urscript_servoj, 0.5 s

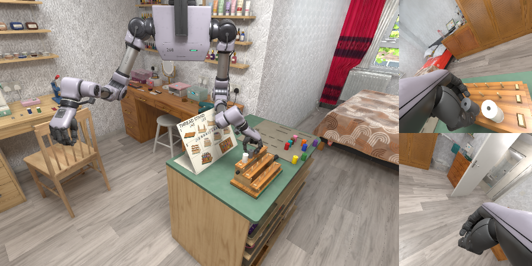R joints 11 25 104 18 -78 14, 530 -410 1057, 0 0 -100, 99 -14 0, 3, tips 15 37 125, 21 56 125, 5 55 125, -12 57 122, -30 57 109. L joints -10 -1 99 -39 -89 88, 331 372 910, -2 1 -100, -3 -100 -1, 33, tips 15 -23 124, 23 -71 126, 5 -71 125, -11 -40 65, -27 -37 59. Torso joints 783. Base. Camera 1219 130 1510, -87 -3 -49, -4 100 2
servoj([0.1879, 0.4369, 1.8204, 0.3195, -1.3586, 0.2370]) # right
rq_move(246) # right
set_thumb([0.015, 0.037, 0.125]) # right
set_index([0.021, 0.056, 0.125]) # right
set_middle([0.005, 0.055, 0.125]) # right
set_ring([-0.012, 0.057, 0.122]) # right
set_little([-0.030, 0.057, 0.109]) # right
servoj([-0.1770, -0.0195, 1.7298, -0.6742, -1.5565, 1.5438]) # left
rq_move(167) # left
set_thumb([0.015, -0.023, 0.124]) # left
set_index([0.023, -0.071, 0.126]) # left
set_middle([0.005, -0.071, 0.125]) # left
set_ring([-0.011, -0.040, 0.065]) # left
set_little([-0.027, -0.037, 0.059]) # left
set_torso([0.783])
set_base([0.000, 0.000, 0.0000])

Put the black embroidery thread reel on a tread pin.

rq_move(244) # right
set_thumb([0.014, 0.038, 0.124]) # right
set_middle([0.005, 0.056, 0.125]) # right
servoj([-0.2150, 0.0057, 1.8882, -0.5829, -1.5521, 1.4019]) # left
set_index([0.022, -0.071, 0.126]) # left
set_middle([0.005, -0.070, 0.125]) # left
set_ring([-0.011, -0.040, 0.066]) # left
set_base([0.000, 0.000, 0.0002])
